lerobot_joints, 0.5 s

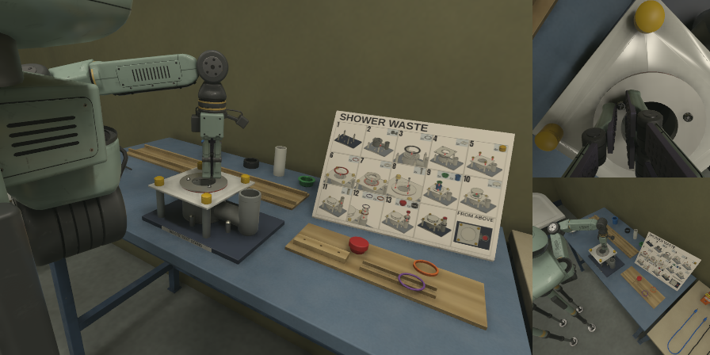R joints -75 105 70 119 67 100 0, 602 79 969, 0 0 -100, -76 -65 0, 8. Torso joints 619. Base. Camera 40 -398 1252, 81 46 -37, 52 -85 7
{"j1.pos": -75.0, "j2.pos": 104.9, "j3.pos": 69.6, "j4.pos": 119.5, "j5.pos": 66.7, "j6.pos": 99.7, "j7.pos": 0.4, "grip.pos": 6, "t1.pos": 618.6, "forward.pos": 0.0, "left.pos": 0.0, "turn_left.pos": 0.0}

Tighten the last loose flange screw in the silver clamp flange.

{"j1.pos": -73.4, "j2.pos": 104.1, "j3.pos": 70.1, "j4.pos": 118.2, "j5.pos": 68.0, "j6.pos": 100.3, "j7.pos": 70.9, "grip.pos": 0, "t1.pos": 618.6, "forward.pos": 0.0, "left.pos": 0.0, "turn_left.pos": 0.0}
